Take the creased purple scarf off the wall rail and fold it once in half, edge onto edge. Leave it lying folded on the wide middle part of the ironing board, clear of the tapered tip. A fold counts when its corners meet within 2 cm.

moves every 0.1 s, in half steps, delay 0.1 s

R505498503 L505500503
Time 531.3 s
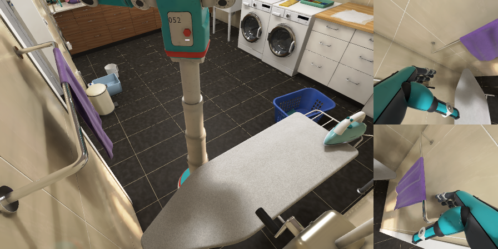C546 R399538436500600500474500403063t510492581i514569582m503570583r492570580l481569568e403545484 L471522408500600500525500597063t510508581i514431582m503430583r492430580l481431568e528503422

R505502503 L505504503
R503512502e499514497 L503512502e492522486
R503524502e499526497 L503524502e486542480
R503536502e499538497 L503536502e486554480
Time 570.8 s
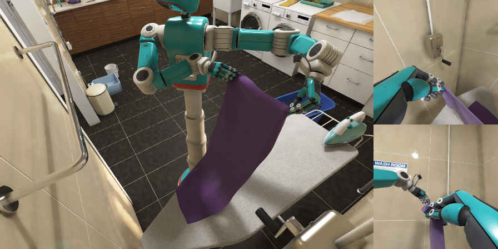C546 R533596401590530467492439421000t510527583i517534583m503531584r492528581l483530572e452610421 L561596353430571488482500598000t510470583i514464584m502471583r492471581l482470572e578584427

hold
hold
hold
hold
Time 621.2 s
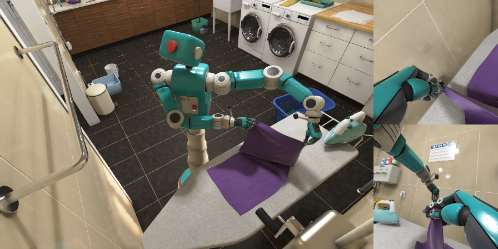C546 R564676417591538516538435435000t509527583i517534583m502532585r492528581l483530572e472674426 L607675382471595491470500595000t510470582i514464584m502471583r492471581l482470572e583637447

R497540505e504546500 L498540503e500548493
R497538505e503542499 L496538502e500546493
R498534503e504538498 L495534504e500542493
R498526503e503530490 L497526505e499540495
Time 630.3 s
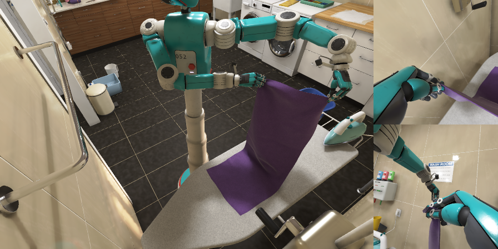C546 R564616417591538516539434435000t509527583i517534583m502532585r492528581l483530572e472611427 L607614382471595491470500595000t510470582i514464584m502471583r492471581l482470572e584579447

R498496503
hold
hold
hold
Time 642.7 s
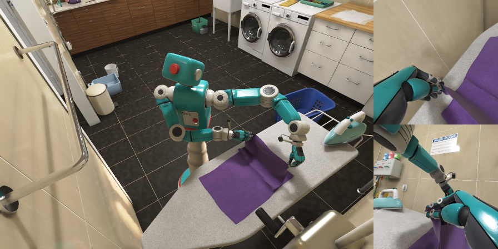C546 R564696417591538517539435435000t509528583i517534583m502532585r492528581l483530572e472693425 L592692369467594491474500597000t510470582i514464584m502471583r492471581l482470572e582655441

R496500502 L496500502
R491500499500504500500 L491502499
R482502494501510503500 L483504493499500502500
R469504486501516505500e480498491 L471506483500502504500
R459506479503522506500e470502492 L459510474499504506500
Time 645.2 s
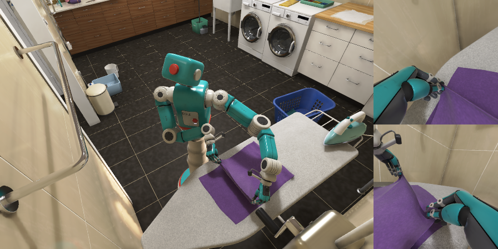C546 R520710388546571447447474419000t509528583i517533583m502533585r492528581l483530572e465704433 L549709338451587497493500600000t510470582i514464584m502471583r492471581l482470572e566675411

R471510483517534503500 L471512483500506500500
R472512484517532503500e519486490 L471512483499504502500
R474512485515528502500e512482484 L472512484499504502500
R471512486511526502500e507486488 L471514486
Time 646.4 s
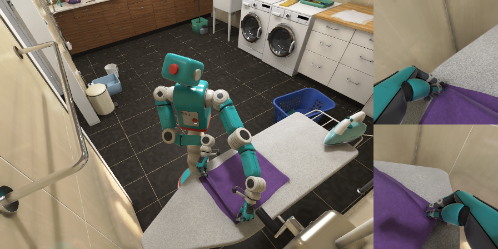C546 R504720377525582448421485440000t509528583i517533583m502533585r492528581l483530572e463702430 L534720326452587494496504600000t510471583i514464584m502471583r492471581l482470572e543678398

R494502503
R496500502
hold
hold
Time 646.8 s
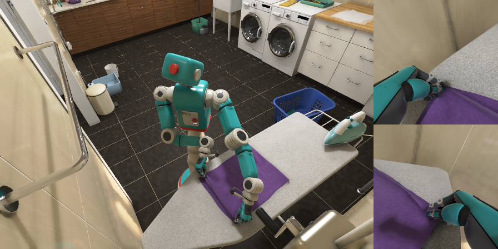C546 R503721377524582448421485440000t509528583i517533583m502533585r492528581l483530572e462702430 L533721326452588493495505600000t510471583i514464584m502471583r492472580l482470572e541678397

hold
hold
hold
hold
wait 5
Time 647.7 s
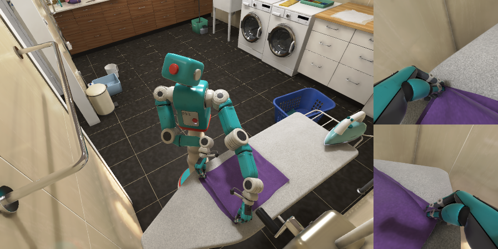C546 R503721377524582448421485440000t509528583i517533583m502533585r492528581l483530572e462702430 L533721326453588493495505600000t510471583i514464584m502471583r492473580l482470572e541678397

hold
hold
hold
hold
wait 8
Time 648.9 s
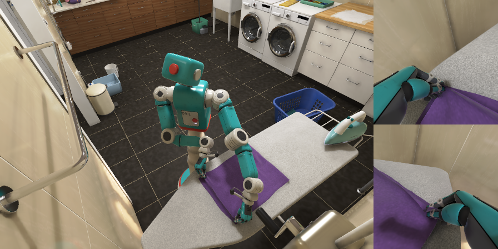C546 R503721377524582448421485440000t509528583i517533583m502533585r492528581l483530572e462702430 L533721326453588493495505600000t510471583i514464584m502471583r492473580l482470572e541678397

hold
hold
hold
hold
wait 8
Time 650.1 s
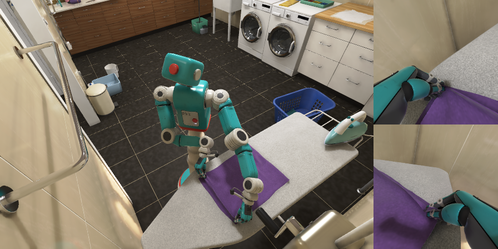C546 R503721377524582448421485440000t509528583i517533583m502533585r492528581l483530572e462702430 L533721326453588493495505600000t510471583i514464584m502471583r492473580l482470572e541678397

hold
hold
hold
hold
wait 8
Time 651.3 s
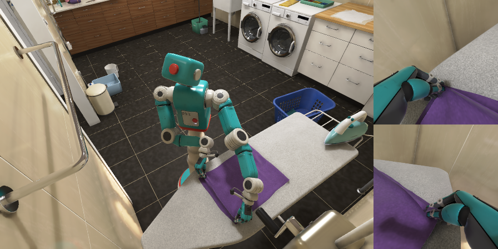C546 R503721377524582448421485440000t509528583i517533583m502533585r492528581l483530572e462702430 L533721326453588493495505600000t510471583i514464584m502471583r492473580l482470572e541678397

hold
hold
hold
hold
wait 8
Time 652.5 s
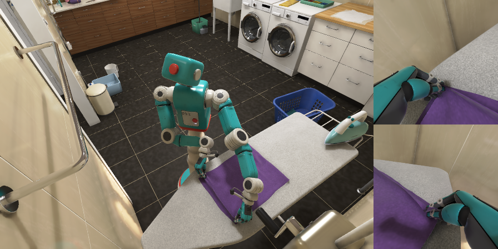C546 R503721377524582448421485440000t509528583i517533583m502533585r492528581l483530572e462702430 L533721326453588493495505600000t510471583i514464584m502471583r492473580l482470572e541678397

hold
hold
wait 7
R495498504 L496496507
R492498502 L493496505498498499500
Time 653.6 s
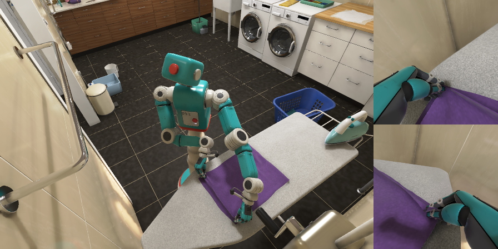C546 R503721377524582448421485440000t509528583i517533583m502533585r492528581l483530572e462702430 L533721326453588493495505600000t510471583i514464584m502471583r492473580l482470572e541678397

R488498500 L490496501497496498500e500504500
R485498498 L487496502496496500500e503508502
R487498499500498500500 L489496503496496500500e505506503
R490498501 L493496505e505506503
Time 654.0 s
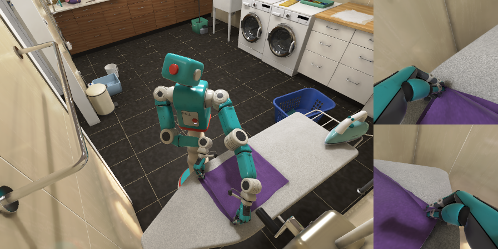C546 R501721376525582448421486440000t509528583i517533583m502533585r492528580l483530572e461702430 L531721325453588491493507600000t510471583i514464584m502472583r492473580l482470572e540679398

R494498503 L496496507e503504502
hold
hold
hold
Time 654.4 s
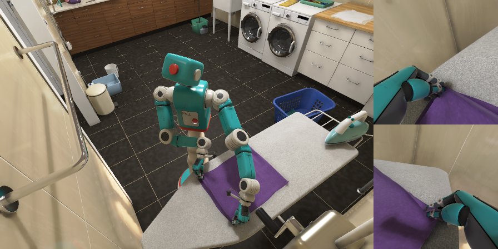C546 R500721376525582448422486440000t509528583i517533583m502533585r492528580l483530572e460702430 L530721324453588490492507599000t510471583i514464584m502472583r492473580l482470572e541680398

L498496508
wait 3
R495498504 Lt501486495
Rt502509497i497495498m500497497r499504501l498504501 Lt500494498i500502499m500496501r498492502l497494501
R493496505t501496500i498504500m500509500r498513502l498512501 L500494507t499512501i500487501m499482502r496478503l496482502
R491494508t501487499i498513500m500513498r500519500l499516500 L502492508t499525500i500478500m500470501r499469501l499473500
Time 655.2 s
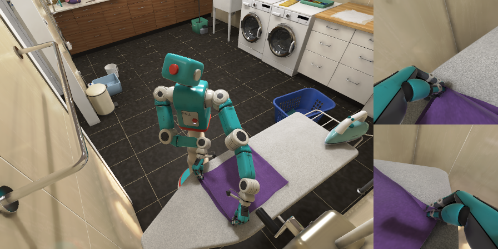C546 R500721376525582448422486440000t509528583i516535584m502535585r491532581l482533573e459702430 L530721324454588490492508599000t510474583i514463584m502466584r491467581l480464574e541679398

R488492509499500502500t501485499i498513499m501513498r501515499l500516500 L501490510t499526498m500473499r500471500l502475498
R486488508t501488499i499511499m501509498l500510498 L501486510t500519498i500485498m501485498r502482498l503487498
R482478511m500504499r501504499l501504499 L503474511t500508498m501493498l502493498
R480470514t500498500i499501500m500501500l500503499 L505464512r501498499
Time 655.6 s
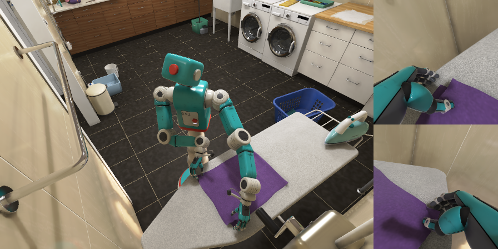C546 R497718377524582448422485440024t510514582i514548582m503548582r492547580l482548573e456703430 L531718324454588490492508599048t510499582i514440583m502441583r491439580l481440572e546679399

R479462516r500501500 L511456518499502497500
R479458516 L515450525499506497500
R480460514t500501500 L521452535500512496500
R484466512 L527460546501518491500r500501500
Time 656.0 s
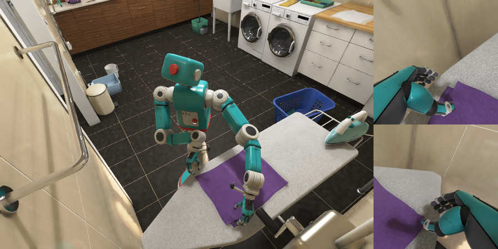C546 R493710380524582448422485440025t510513582i513548583m503548583r492548580l482550572e453702429 L534709328455589492497508600050t510499582i514439583m503439582r492438580l482438571e556676403

R488470509 L531466558503526488500
R489474507 L535470567502532485500
R491478508 L536472569502534485500
R491478508 L536472569502534485500
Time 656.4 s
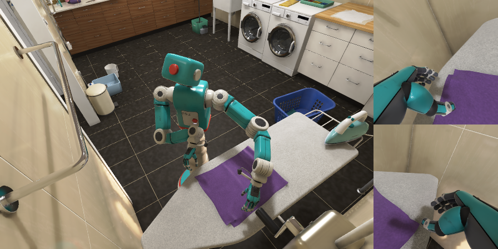C546 R491705381524582448422485440024t510514582i513548583m503548583r492548580l482550572e453702429 L541704339463593500516506599050t510499582i514439583m503439582r492439580l482438571e565674409

R491478508 L537474568502534485500
R492478507 L537478568502532485500
R492482507 L535486567497532485500
R493484508e506502501 L535494564494530483500
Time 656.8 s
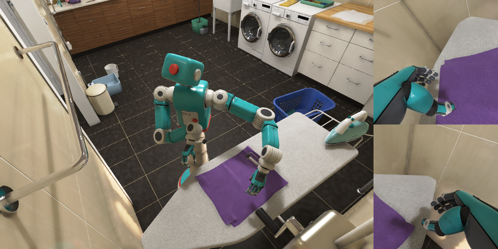C546 R489700382524582448422485440024t510514582i513548583m503548583r492548580l482550572e453701429 L551699355476597508543503590050t510499582i514439582m503439582r492439580l482438571e576668421

R494488506e510504503 L534504561489528482500
R494490506e509504505 L531514558487528483500
R494492506e509506505 L531518555485528482500
R494492506e510508506 L531520555483528481500
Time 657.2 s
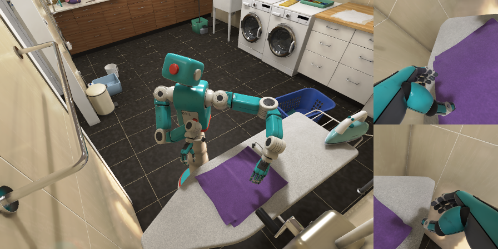C546 R488698383524582448422485440024t510514582i513548583m503548583r492548580l482550572e454702429 L558701366489599504559504581050t510499582i514439583m503439582r492439580l482438571e580663429

R495494504e512506507 L532520556483528481500
R495492504e510504506 L532520556483526481500
R496492507e510504506 L531520555483526481500e506486541
R496492507e510506506 L531520555485528482500
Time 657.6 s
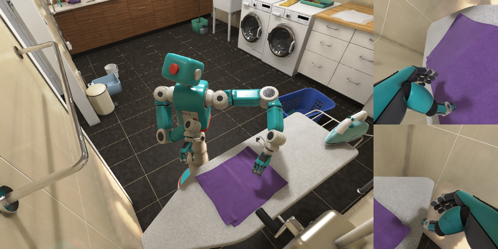C546 R487697383524582448422485440024t510514582i513548583m503548583r492548580l482550572e456703431 L565706377502600492574503567050t510499582i514439583m503439582r492439580l482438571e582656439

R497494505e510504503 L527518548486526485500
R495496504e508504502 L524516542487520486500
R495496504e506502501 L517510531491514488500
Re506500501 L510506522495510493500
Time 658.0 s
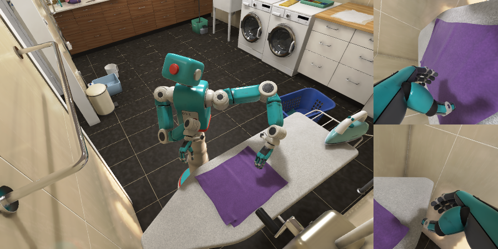C546 R487696384524582448422485440024t510514582i513548583m503548583r492548580l482550572e457705432 L572710386512597480585500553050t510499582i514439583m503439582r492439580l482438571e583654449

L503502511498506496500
L500500504
hold
R498498503
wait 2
L499498502
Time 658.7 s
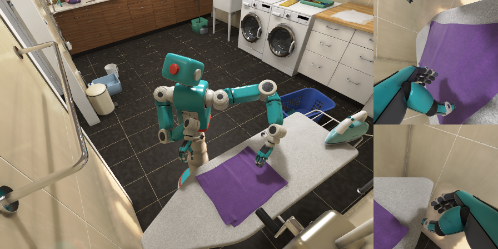C546 R487696384524582448422485440024t510514582i513548583m503548583r492548580l482550572e458705432 L573710387513597479586500551050t510499582i514439583m503439582r492439580l482438571e583654450

L501498503
hold
L499498502
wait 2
L498510503
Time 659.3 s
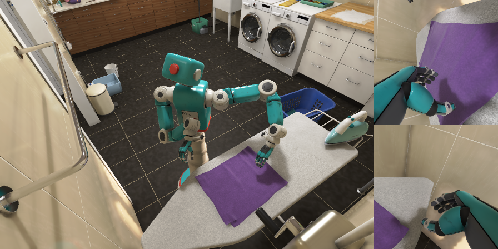C546 R487696384524582448422485440024t510514582i513548583m503548583r492548580l482550572e458705432 L573710387513597479586500551050t510499582i514439582m503439582r492439580l482438571e583654450

L500524504
L501536503
L501542503
L499536502
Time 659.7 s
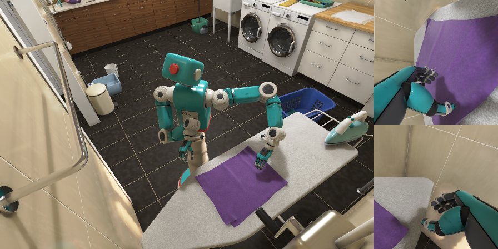C546 R487696384524582448422485440024t510514582i513548583m503548583r492548580l482550572e458705432 L573716387512597479586500551050t510499582i514439583m503439582r492439580l482438571e583656448

L499526502
L498516503
L498510503
hold
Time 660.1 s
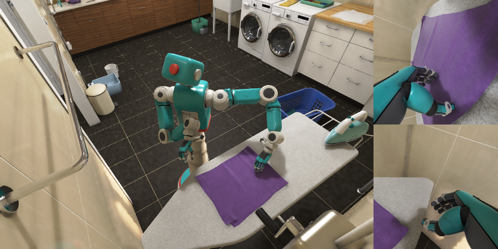C546 R487696384524582448422485440024t510514582i513548583m503548583r492548580l482550572e458705432 L573722387513597479586500551050t510499582i514439583m503439582r492439580l482438571e583659446

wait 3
L499500502
L499502502
hold
L501502503i499500500
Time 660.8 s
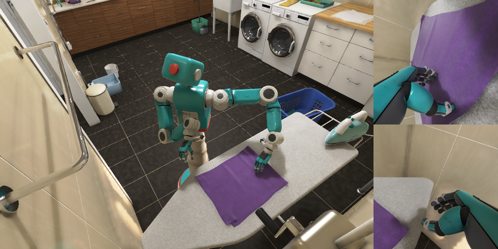C546 R487696384524582448422485440024t510514582i513548583m503548583r492548580l482550572e458705432 L573722387513597479586500551050t510499582i514439582m503439582r492439580l482438571e583659445

L504502505
L509500508
L513500510i500502501
L516500512i500503501
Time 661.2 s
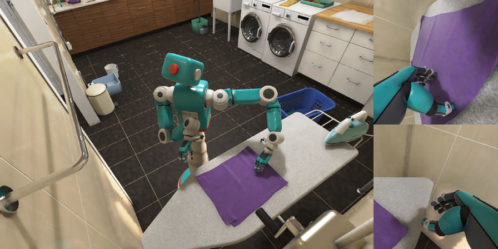C546 R487696384524582448422485440024t510514582i513548583m503548583r492548580l482550572e458705432 L574723388512597479586500550051t510499582i513437582m503439582r492439580l482438571e583659446

L520502514i500505501
L520500514i500506501
L519500516i501508501
L519502516i501508501
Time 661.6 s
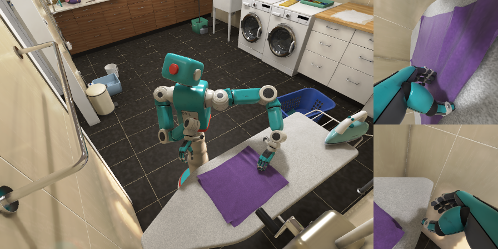C546 R487696384524582448422485440024t510514582i513548583m503548583r492548580l482550572e458705432 L579723390512597479586500551052t510499582i513436582m503439582r492439580l482438571e583660448

L518502513i501508501
L515502511i501509501
L513502510i501510501
Li501511501
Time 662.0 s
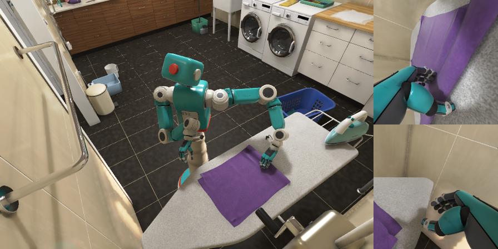C546 R487696384524582448422485440024t510514582i513548583m503548583r492548580l482550572e458705432 L582723392512597479586500550052t510499582i513436582m503439582r492439580l482438571e583660449

L504502505i501511501
Li501512501
hold
Li501512501
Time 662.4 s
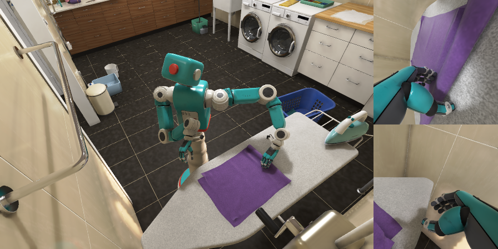C546 R487696384524582448422485440024t510514582i513548583m503548583r492548580l482550572e458705432 L583723392512597479586501551051t510499582i513437583m503439582r492439580l482438571e583660449

Lt500493500i501504500m500505500r500506500l500505501
Li501501500l500505501
Lt500493500m500505500r500505500l500504500
Lt500495500m500505500r500505500l499502499
Lt500495501m500505501r500505500l499500499
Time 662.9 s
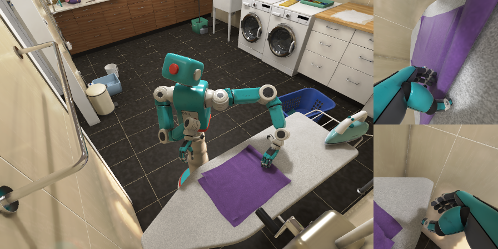C546 R487696384524582448422485440024t510514582i513548583m503548583r492548580l482550572e458705432 L583723393512597479586500551041t510491582i513435582m503445582r492446580l482445573e583660449

Lt500496500i500503501m500505500r500505500
Lt500496500m500505500r500505500l500503499
Lm500505500r500505500l500504500
Lt500496500m500505500r500505500l500505500
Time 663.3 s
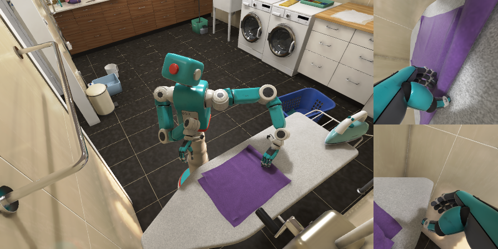C546 R487696384524582448422485440024t510514582i513548583m503548583r492548580l482550572e458705432 L583723393512597479586500551034t510487582i513436582m503451583r492452580l482448572e583660449

Lt500496500i501502500m500505500r500505500l500505500
Lm500505500r500505500l500505500
Lt500496500m500505500r500505500l500505500
Lt501496500m500505500r500505500l500505500
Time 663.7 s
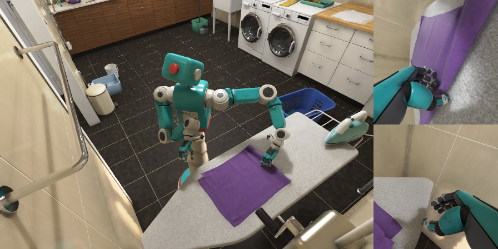C546 R487696384524582448422485440024t510514582i513548583m503548583r492548580l482550572e458705432 L583723393512597479586500551029t509485582i513435582m503456583r492458580l482454572e583660449

Lt501495500m500505500r500505500l500505500
Lt501495500m500505500r500505500l500505500
Lt501494500m500506500r500505500l500505500
Lt501493500m500506500r500505500l500505500
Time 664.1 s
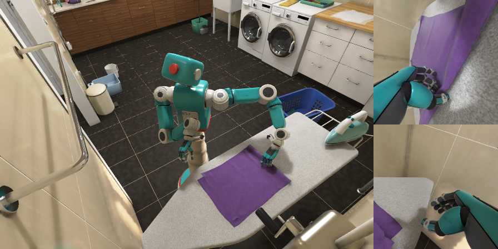C546 R487696384524582448422485440024t510514582i513548583m503548583r492548580l482550572e458705432 L583723393513597479586500551025t509484583i513435582m503463583r492464580l481461572e583660449

Lt501492499m500506500r500505500l500505500
Lt501490499i500502501m500506500r500505500l500505500
Lt501490499m500506499r500504500l501505500
Lt501490499l501505500
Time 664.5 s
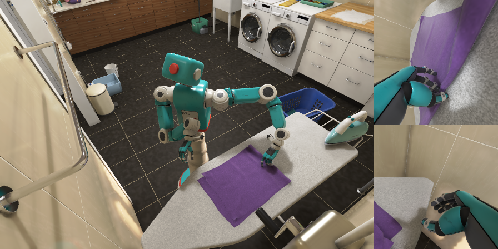C546 R487696384524582448422485440024t510514582i513548583m503548583r492548580l482550572e458705432 L583723393513597479586500551017t509479583i513436582m502468584r492470580l481467572e583660449

Lt501491499
Lt501491499
L497502501t501491498
Lt501491498
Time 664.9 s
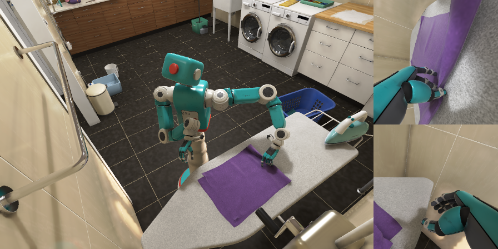C546 R487696384524582448422485440024t510514582i513548583m503548583r492548580l482550572e458705432 L583723393512597479586500551013t509475583i513436583m502468584r492471580l482470572e583660449

Lr500498500l500499500
Lt502489496i500504500m501506497r500489500l499490500
Lt502486495i500506501l500489500
Lm502506497
hold
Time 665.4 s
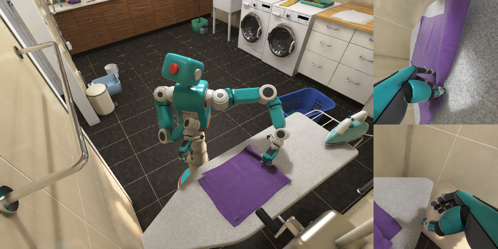C546 R487696384524582448422485440024t510514582i513548583m503548583r492548580l482550572e458705432 L583723393512597479586500550010t510473583i513437582m501468584r492464580l482463572e583660449

Ll500499500
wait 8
L499498502500500500500
L501498503
L501498505
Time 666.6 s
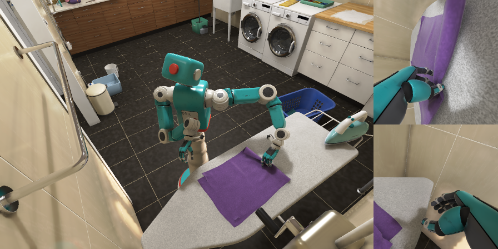C546 R487696384524582448422485440024t510514582i513548583m503548583r492548580l482550572e458705432 L583722392512597479586500550004t512468581i513439583m502468585r492460580l482459572e583660449

L504494509
L510492510t498496498
L520492514
L524494519e500508507
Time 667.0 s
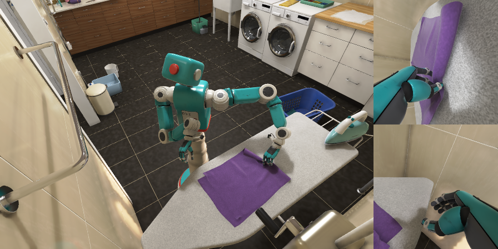C546 R487696384524582448422485440024t510514582i513548583m503548583r492548580l482550572e458705432 L585722393512597479586500550000t513465580i513442584m502469584r492460580l482459572e583660450

L527498521e500512507
L530498520e500516507
L530498520e499518509
L527498521
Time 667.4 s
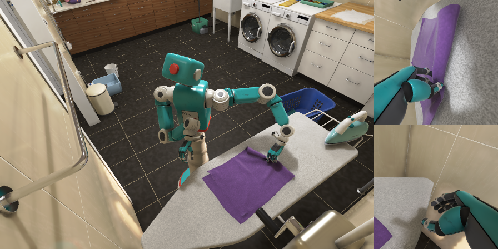C546 R487696384524582448422485440024t510514582i513548583m503548583r492548580l482550572e458705432 L591721397512597479586500550000t513465580i513442584m502469584r492460580l482459572e583662453

L527498521
L529498522e502512501
L527498521e500514496
L525498517e501510494
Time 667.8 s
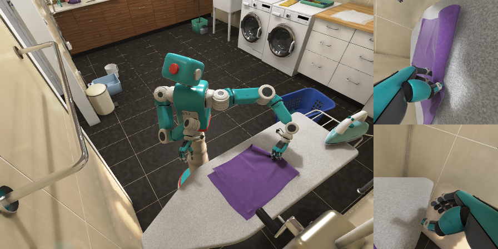C546 R487696384524582448422485440024t510514582i513548583m503548583r492548580l482550572e458705432 L597721401512597479586500550000t513465580i513442584m502470584r492460580l482459572e583664454

Re501502498 L518500513e500510493
L508502509e501512494
L503502506
hold
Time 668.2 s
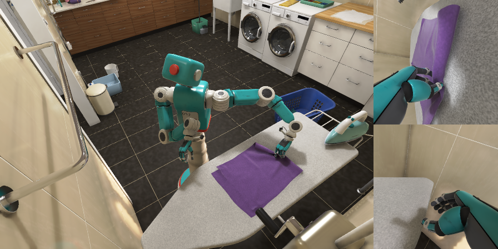C546 R487696384524582448422485440024t510514582i513548583m503548583r492548580l482550572e458705432 L602722403512597479586500550000t513465580i513442584m502470584r492460580l482459572e583666454

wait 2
Lt498500500i500501500m500503498r500499500l500499500
Lt497511502i500502499m500492500r500493500l499493500
Lt497523503i500503500m500480501r500489500l500490500
Lt498526502i500503500m500480500r500487500l500489500
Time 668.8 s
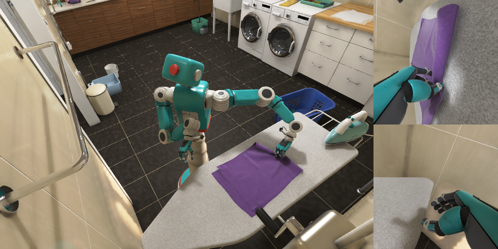C546 R487696384524582448422485440024t510514582i513548583m503548583r492548580l482550572e458705432 L602722403512597479586500550001t512466580i513443583m502469584r492459580l482457572e583667454

Lt499519500i500502500m501486499l500491500
Lm501492498
Lt500503499
Lt500501500
